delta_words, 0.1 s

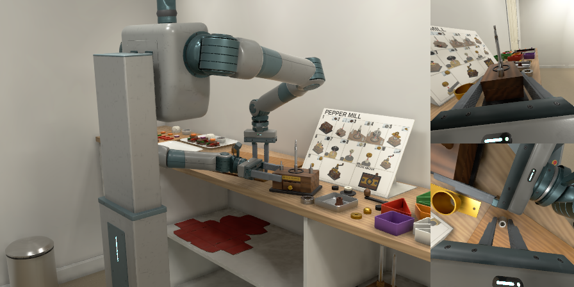R 170 573 2031, 0 100 0, -96 0 28, 31. L 243 549 1862, 87 9 -48, -48 0 -88, 100. Base. Camera 607, -1 22 98, 100 3 0

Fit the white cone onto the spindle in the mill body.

R right 0 close 24 L right 1 away 1 ccw 1 close 10 B500500500
